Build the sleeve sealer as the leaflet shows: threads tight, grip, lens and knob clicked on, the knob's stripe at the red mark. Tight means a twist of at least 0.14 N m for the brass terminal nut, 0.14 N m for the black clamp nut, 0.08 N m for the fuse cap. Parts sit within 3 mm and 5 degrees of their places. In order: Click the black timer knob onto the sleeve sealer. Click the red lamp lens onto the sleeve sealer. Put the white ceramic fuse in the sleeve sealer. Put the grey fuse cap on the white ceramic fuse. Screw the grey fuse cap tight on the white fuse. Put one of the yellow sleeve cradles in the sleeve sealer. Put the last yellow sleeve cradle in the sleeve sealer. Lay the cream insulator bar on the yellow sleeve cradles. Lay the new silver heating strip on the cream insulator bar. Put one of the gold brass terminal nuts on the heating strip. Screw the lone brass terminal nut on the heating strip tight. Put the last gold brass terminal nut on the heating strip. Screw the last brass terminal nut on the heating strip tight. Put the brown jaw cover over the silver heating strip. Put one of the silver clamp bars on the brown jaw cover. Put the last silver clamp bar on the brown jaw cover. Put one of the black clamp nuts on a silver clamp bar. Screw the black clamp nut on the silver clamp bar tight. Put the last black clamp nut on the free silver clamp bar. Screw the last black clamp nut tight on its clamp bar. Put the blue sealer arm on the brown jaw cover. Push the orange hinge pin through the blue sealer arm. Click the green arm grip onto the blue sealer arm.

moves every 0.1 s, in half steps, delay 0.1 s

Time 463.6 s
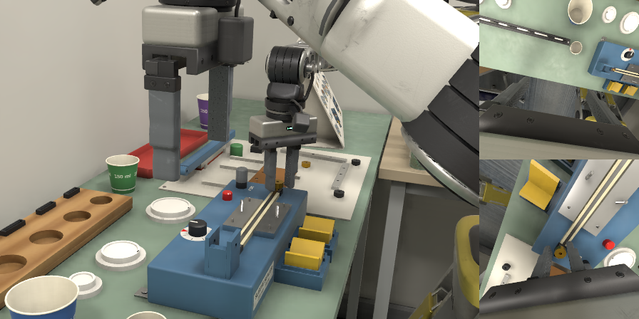C519 R522593483501600501411501455029e550539549 L493541369500600500531500595110e537518322

hold
R500500500500502500489
R498500501
hold
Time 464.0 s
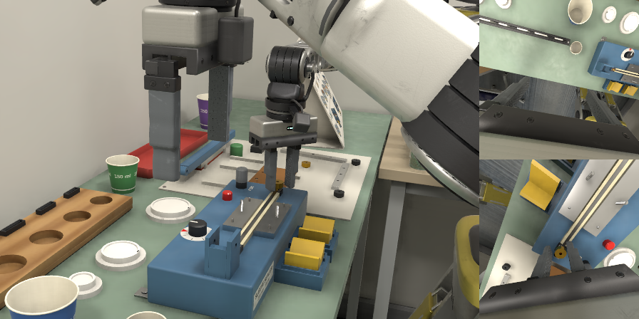C519 R523593483501600501411501455024e550539549 L493541369500600500531500595110e537518322

R501500502500500500500
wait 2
R499500503500504500500
R498500501500528500500
R498500501500556500500
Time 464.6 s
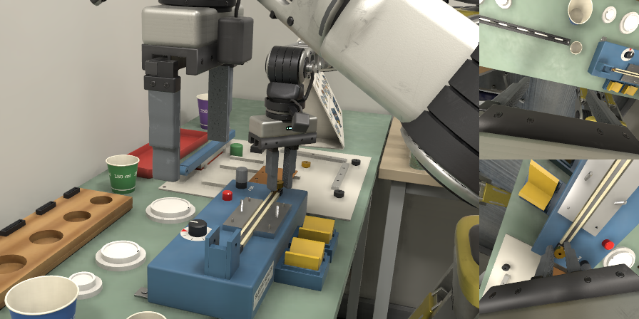C519 R522593483500600500410500455021e550539550 L493541369500600500531500595110e537518322

R496502502500570500500
R496502502500572500500
R496502502500572500500
R496502505500572500500e500500500
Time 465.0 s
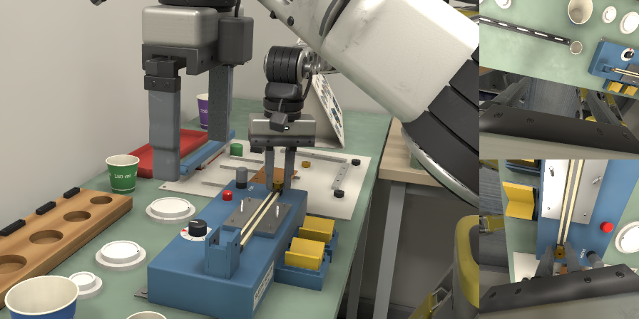C519 R522593483500600500400500499021e550541549 L493541369500600500531500595110e537518322

R496502505502572499500
R496502505502572499500
R497502504500572500500
R497502504500572500500
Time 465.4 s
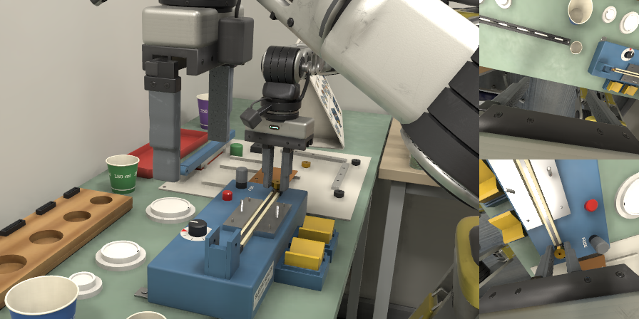C519 R521593483501600500413501549021e550541549 L493541369500600500531500595110e537519322

R498502505500572500500
R498502505500568500500
R500502504500542500500
R501502502502516499500
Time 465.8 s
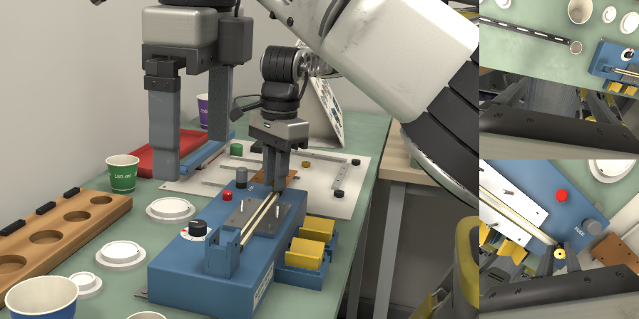C519 R520593484500600499448501586021e551543549 L493541369500600500531500595110e537518322

hold
hold
R501502502500498500508
hold
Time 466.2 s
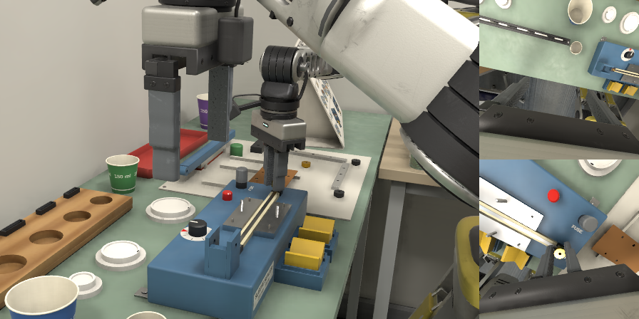C519 R520593484500600500455500589021e551543549 L493541369500600500531500595110e537518322

R501502502500500500500
hold
hold
hold
R499498498500492500500
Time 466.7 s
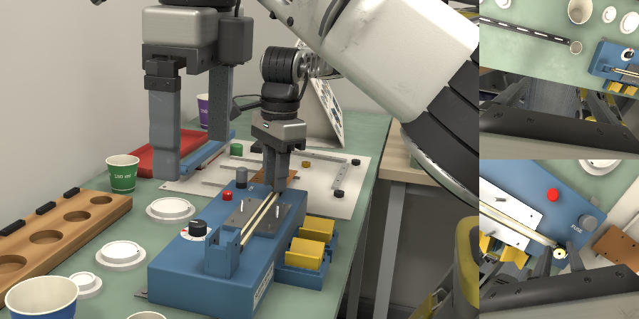C519 R520593484500600500455500589029e551543549 L493541369500600500531500595110e537518322

R501498497500456500500
R504498495500418500500
R504500495500398500500
R504500495500394500500
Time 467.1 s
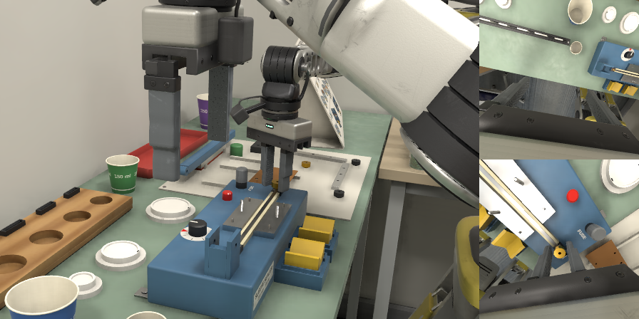C519 R521593483500600500417500556029e550542549 L493541369500600500531500595110e537518322

R505500497500392500500
R506500499500392500500
R507500501500394500500
R507500501500400500500
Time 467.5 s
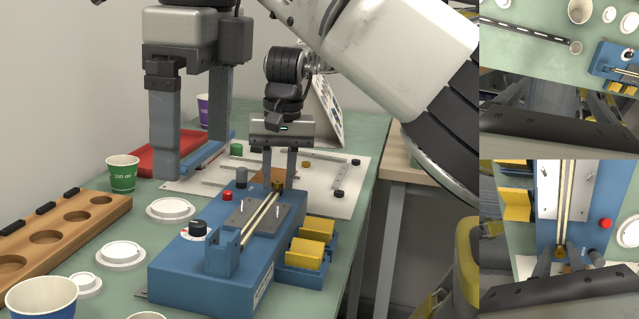C519 R522593483500600500402500481029e550540549 L493541369500600500531500595110e537518322

R503500501500436500500
R500500500
hold
R500500500500500500500
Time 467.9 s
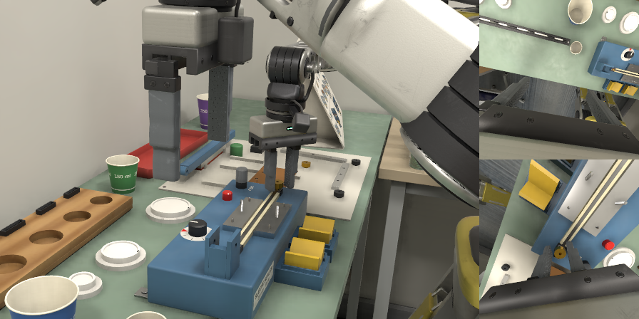C519 R522593483500600500411500454029e550539550 L493541369500600500531500595110e537518322

hold
hold
R500500500500500500490
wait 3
R500500500500500500497
hold
R500500500500506500500
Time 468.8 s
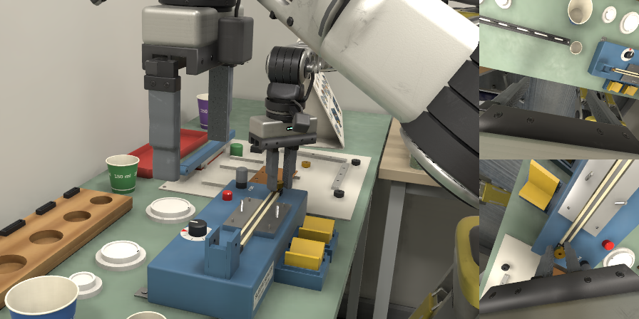C519 R522593483500600500411500454021e550539550 L493541369500600500531500595110e537518322

R500500500500530500500
R497500499500556500500
R497500499500568500500
R497500499500568500500e499500498
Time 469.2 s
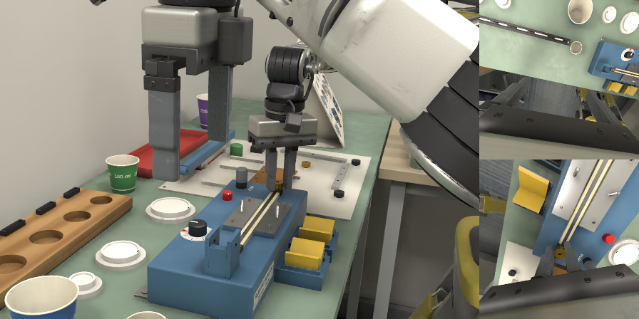C519 R522593483500600500404500474021e550540549 L493541369500600500531500595110e537518322

R498500501500552500500
R498500501500534500500
R500500500500526500500
R500500500500524500500
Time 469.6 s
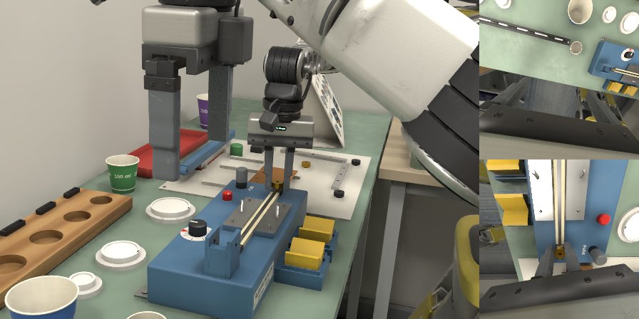C519 R521593483500600500401500514021e550540549 L493541369500600500531500595110e537518322

R500500500500522500500
R500500500500526500500
R498500501499542498500
R499500503499556498500
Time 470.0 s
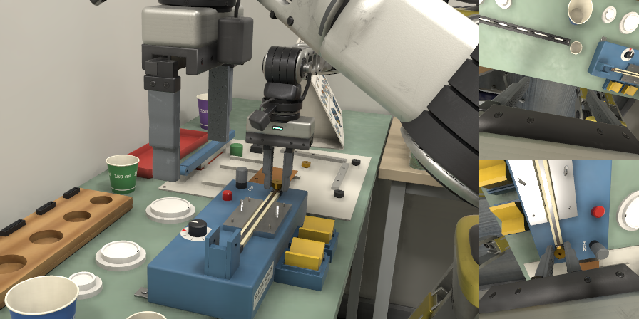C519 R521593483500600500405500530021e550541549 L493541369500600500531500595110e537518322

R499500503500550500500
R501500502500534500500
R501500502500526500500
R501500502500524500500
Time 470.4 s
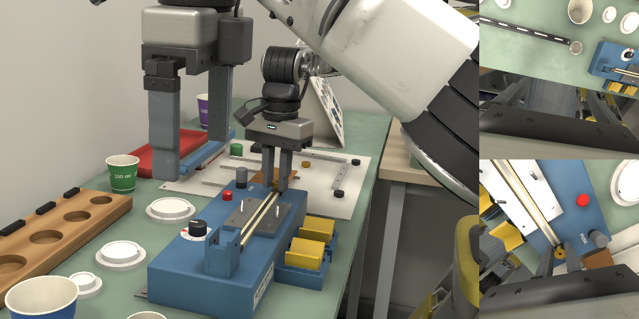C519 R520593483500600499420501560021e550542549 L493541369500600500531500595110e537518322

R501500502500522500500
R501500502500526500500
R502500504502542499500
R502500504502556499500
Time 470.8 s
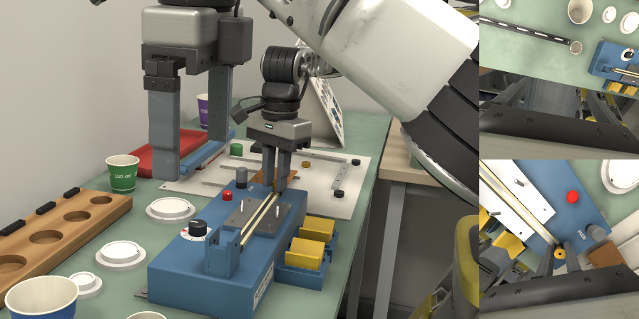C519 R520593483500600499432501574021e551543549 L493541369500600500531500595110e537518322

R502500504500540500500
hold
hold
R500500500500500500500
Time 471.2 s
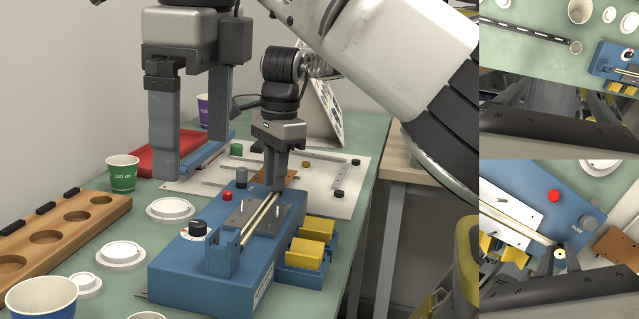C519 R520593484500600499455501589021e551544549 L493541369500600500531500595110e537518322

hold
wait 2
R500500500500498500508
hold
R500500500500500500500
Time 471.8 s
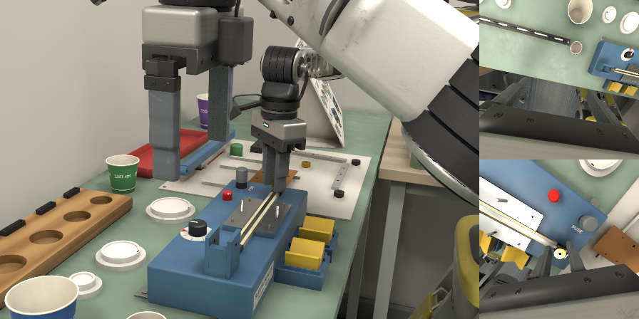C519 R520593484500600499454501589029e551544549 L493541369500600500531500595110e537518322

hold
R500500500500498500500
R502500499502464499500
R504500498502424499500
R505500497500400500500
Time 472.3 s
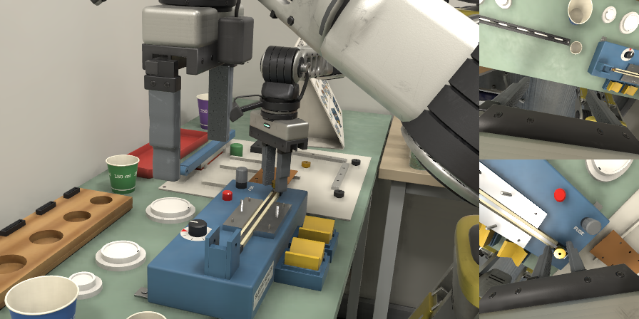C519 R520593484500600500433500574029e551543549 L493541369500600500531500595110e537518322

R505498497500394500500
R505498497500392500500
R505500497500392500500
R507500501500394500500
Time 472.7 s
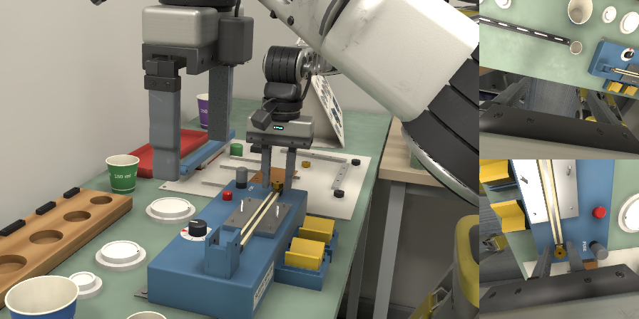C519 R521593483500600500401500514029e550541549 L493541369500600500531500595110e537518322

R506500503500396500500
R505500502499428498500
R502500499499470498500
hold
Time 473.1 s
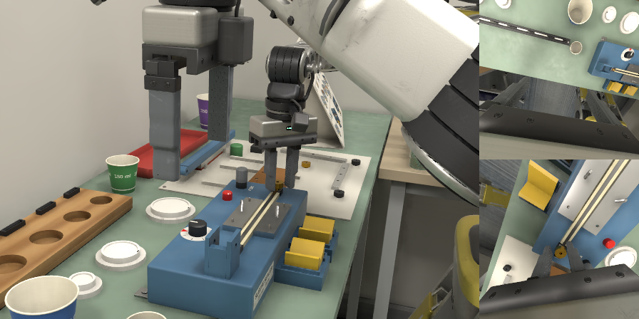C519 R523593483501600500411501455029e550539550 L493541369500600500531500595110e537518322

hold
R500500500501500502490
hold
hold
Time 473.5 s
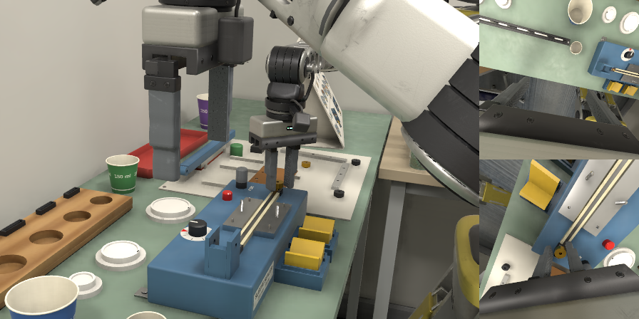C519 R522593483500600500411500454021e550539550 L493541369500600500531500595110e537518322

R501500502
hold
R501500502501502497497
hold
R501500502500524500500
R498500501500550500500
